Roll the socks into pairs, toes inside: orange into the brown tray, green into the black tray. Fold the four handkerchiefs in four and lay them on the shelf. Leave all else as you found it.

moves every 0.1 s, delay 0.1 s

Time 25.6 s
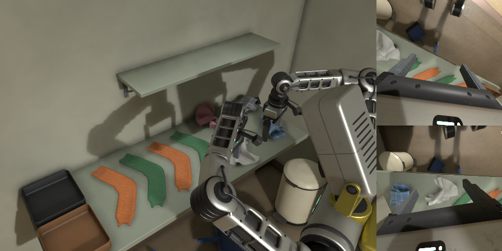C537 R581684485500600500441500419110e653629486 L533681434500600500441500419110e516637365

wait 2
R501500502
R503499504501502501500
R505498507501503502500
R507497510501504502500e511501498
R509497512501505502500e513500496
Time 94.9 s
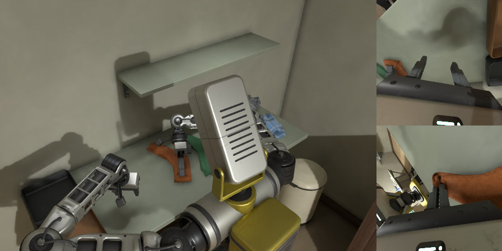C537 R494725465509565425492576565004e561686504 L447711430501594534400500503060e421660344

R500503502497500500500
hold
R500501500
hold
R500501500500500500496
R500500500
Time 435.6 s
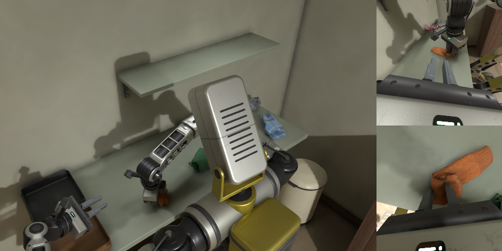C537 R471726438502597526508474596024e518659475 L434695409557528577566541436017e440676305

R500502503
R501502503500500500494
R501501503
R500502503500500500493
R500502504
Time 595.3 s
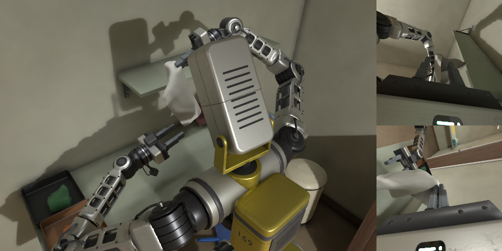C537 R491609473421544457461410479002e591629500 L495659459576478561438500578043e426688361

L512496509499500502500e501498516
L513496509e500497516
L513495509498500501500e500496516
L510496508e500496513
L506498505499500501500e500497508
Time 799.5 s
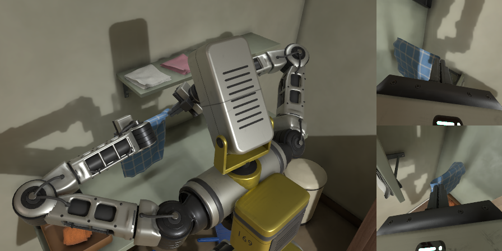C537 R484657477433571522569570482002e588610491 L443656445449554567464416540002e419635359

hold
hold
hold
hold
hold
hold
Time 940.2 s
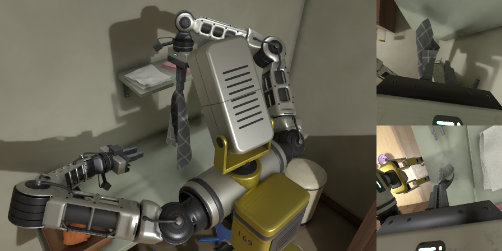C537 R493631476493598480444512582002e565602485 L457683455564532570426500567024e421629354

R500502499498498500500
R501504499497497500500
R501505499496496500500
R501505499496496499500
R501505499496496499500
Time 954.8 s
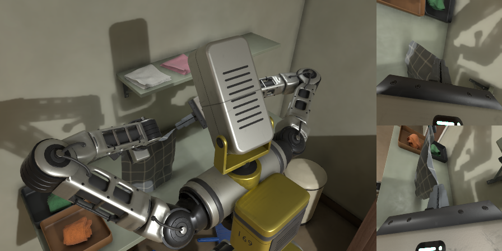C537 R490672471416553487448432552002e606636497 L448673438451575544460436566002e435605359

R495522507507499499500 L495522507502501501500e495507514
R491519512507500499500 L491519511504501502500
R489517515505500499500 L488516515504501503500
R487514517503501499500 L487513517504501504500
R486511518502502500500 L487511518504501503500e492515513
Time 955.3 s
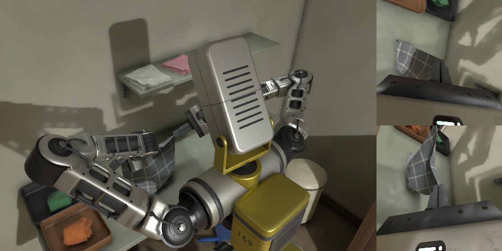C537 R485682478417556492447428545002e599638500 L442683444449570549464430562002e432610367

R486510518502502500500 L486511518504500503500e489520511
R486510519502502500500 L485511518504500503500e491519510
R487511519502502500500 L486510518504501503500e491519509
R487510518502502500500 L487510518503501502500e490521508
R486510518502502500500 L486510518503501502500e493518508
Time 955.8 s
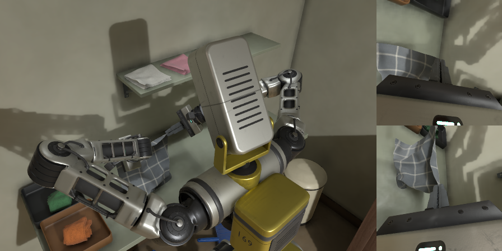C537 R478688487417556497449426544002e591639503 L435688454446564554468425558002e426621373

R486510519502502500500 L485510518503501502500
R486510519 L486510518503500502500
R486510518501501500500 L486510519502500502500
R487510518502501500500 L486510519e497515509
R487509519502501500500 L487509518501501501500e495519506
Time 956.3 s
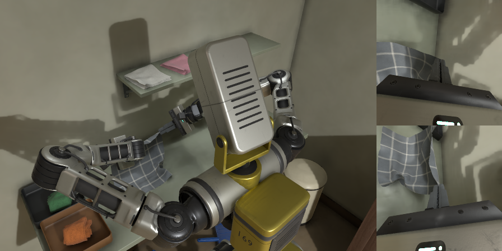C537 R469694498417556501450425543002e583641504 L426695465444560557471422555002e424628378

R486510518502501500500 L486509517502500501500
R486510518503500500500 L486510518
R486509519503500500500e484505501 L487510519
R486509519e486508501 L487509518
R487510519e486509501 L486509518
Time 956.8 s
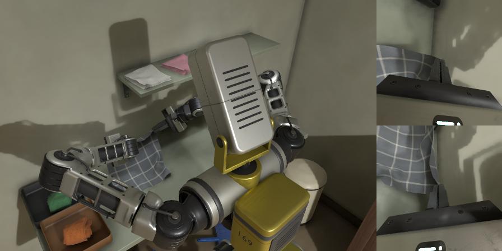C537 R462699507417556503450423540002e574643505 L419700474443559558472420554002e424635384

R487508518e487511501 L486509517
R489507515e490512501 L489507514
R492505510 L493505510
R496502505 L496502505501501501500
hold
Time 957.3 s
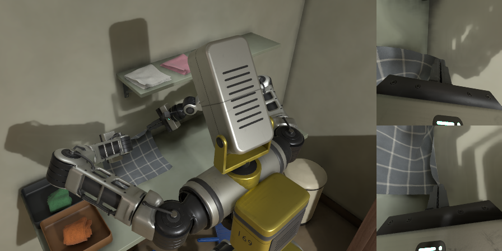C537 R456703515417556504450423540002e569648505 L413704482444559558472420554002e425638388

hold
hold
hold
hold
R503502496502500499500 L502502496500499500500
R507505491503500498500e503494500 L504504492499497499500
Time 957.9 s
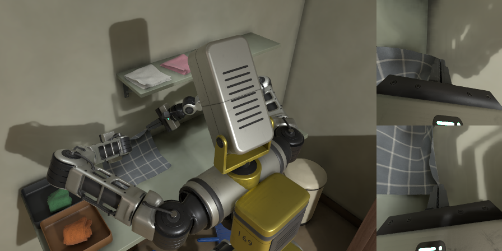C537 R456703514418556504449423539002e569646505 L413704481443558558473420553002e425638388

R510506485504500497500e508502501 L507506487499496499500
R513508482505500497500e512507501 L511507484499496499500
R514508480505499497500 L511507481500496499500
R514507479504499497500 L511506481500496498500
R513507480503500497500 L512506482499496498500
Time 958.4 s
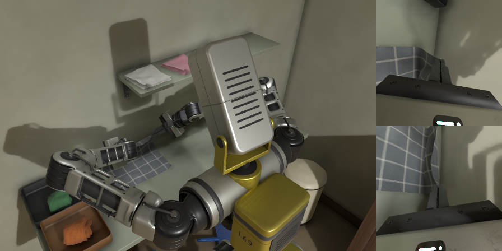C537 R462707505420560508445423533002e575650506 L418707473441560554467421552002e424639385

R513510480503500497500 L512509482499496498500e499499498
R513512481503500496500 L510511483499496497500
R513514481502500495500 L510513484498496496500
R511515482502500495500e502516499 L510516484497496496500
R511517483503500495500e501517499 L510517484497497496500
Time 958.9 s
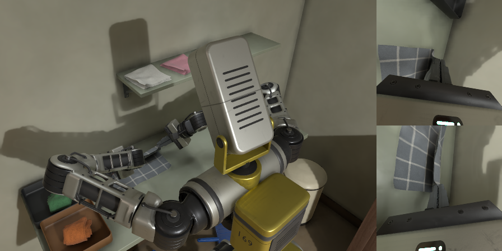C537 R470714494426566512439426528002e578657505 L425714463441566547458425551002e423641385

R511519485503498495500e498510499 L510519484498497496500
R510519485503496495500e499505500 L509519484499497497500
R510518484504495496500 L511518484500497497500
R511517484504495497500 L511517484500497497500
R509512487503496499500e505513498 L509513486
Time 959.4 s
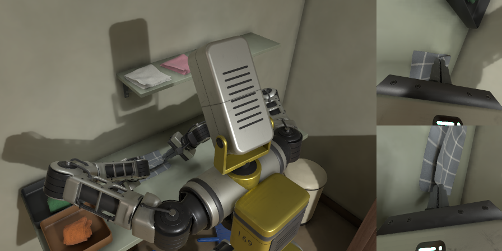C537 R476723486430570512432429520002e578662505 L431723455443570543451429550002e422647384

R507508491503497500500e506515497 L507508490500499499500
R504504494 L504504495
hold
hold
hold
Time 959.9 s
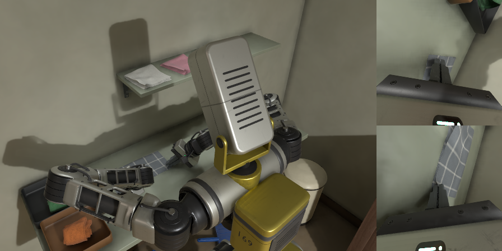C537 R478726482430570512431429515002e580666504 L433726451443571542449430550002e422649384

hold
hold
R500500500500500500507 L499500500500500500510
R499498501 L499498501500500500507
R498497501500500500510 L498497502500500500504
R497496501 L498497502
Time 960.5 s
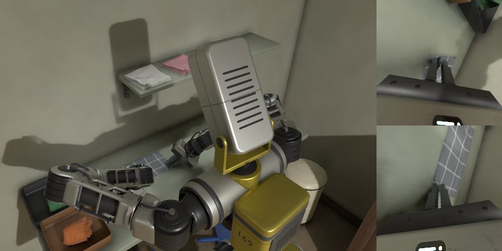C537 R478725483430570512431429515014e580666504 L433726452443571542450429550012e422648384

R497496500 L498496501
L499497501
R501499500 L501499500
R507498499 L505499495
R514496498 L510497489
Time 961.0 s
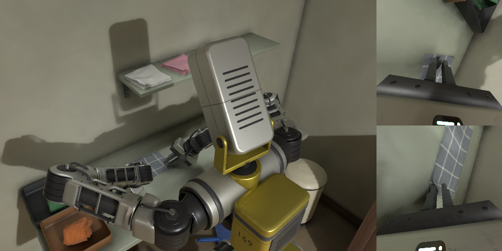C537 R478724483430570512431429515014e580665505 L432724452443571542450430550014e422647383

R517493497 L513493487
R517490496 L513490488e500493499
R516487497 L512487488e500491498
R515486497 L512486488e500491498
R510491498 L508491492
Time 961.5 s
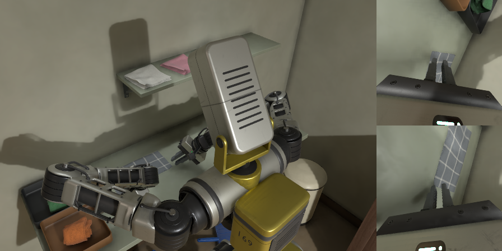C537 R488718481430570512432429515014e590661504 L440718444443571542450430550014e422644382

L502497498
hold
hold
R501499501497501500503 L504498507499501497503
R503499503493502500505 L507496515497503494508
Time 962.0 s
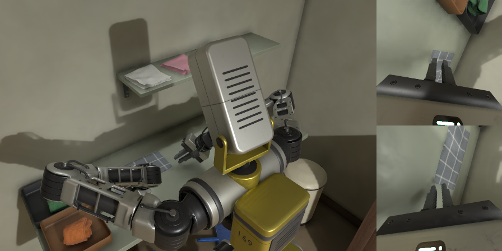C537 R489717481430570511431429517015e591661504 L441717445444572542448431550016e422643382

R504498505489503500500 L511494523495504491500
R505497506486503500500 L514494529494504488505
R505497507484504500500 L514494531493505488500
R504498508484504500505 L514495532492505488504
R503499508484504500500 L514497532492504490500
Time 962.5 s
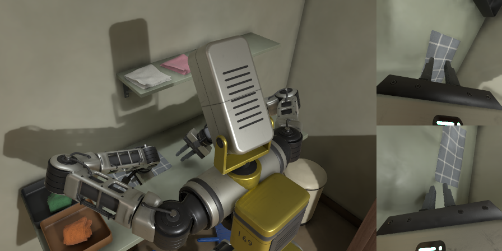C537 R491716485431572497433437539024e597657502 L448714460464586536441449562031e425640389

R503499507484504501503e506492498 L513499532492503491503e514498525
R502499507484504501500 L512500532491503492500
R502499508484504500503 L512500532490503493504
R501500508484504500500 L512503531490503494500
R500500507484504500503 L511504532491502494500
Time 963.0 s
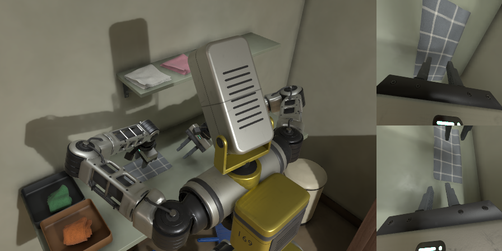C537 R492715489430569483437451560030e600656502 L454714477478595522438469572038e435642405

R500501507484504500500 L510505532490502494500
R499501509485503501500 L509507531490502495500
R498501509486503501500 L508508527492501496500
R498501507487503500500 L506508524493501497503
R497502507488503500505 L504508521494500498500
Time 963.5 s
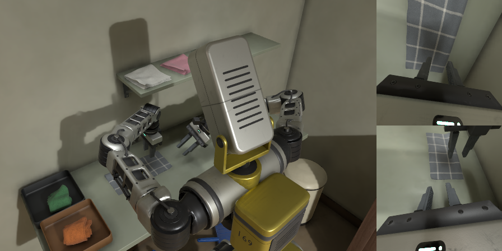C537 R492716493428562469442470575033e599661501 L459718493489599505439489578038e454652422

R497503508488503501500 L503509516495500499500
R496502509487503501503 L502509511496500500500
R495502511486504500500 L501505506498499500500
R495504511486504500500
R495504509488503500500
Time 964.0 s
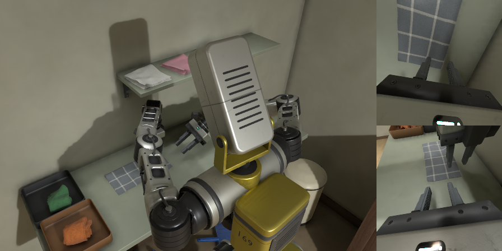C537 R489717499425552459447490584041e596667501 L461722499492600497438497579041e471658429

R496503507491502500500
R498501504495502501500
hold
R500500500500500500500
hold
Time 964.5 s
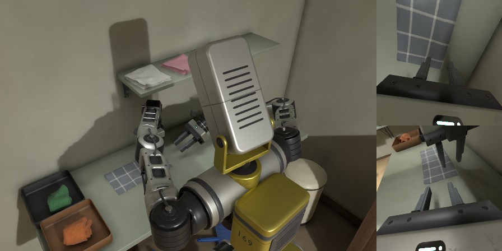C537 R488718501424547455449500586041e594669501 L461722499491600497438497579041e471658429

L500501500500500500504
L500502499500500499500
L500504499501500497508
L500506498502500495500
L500509498502500494503
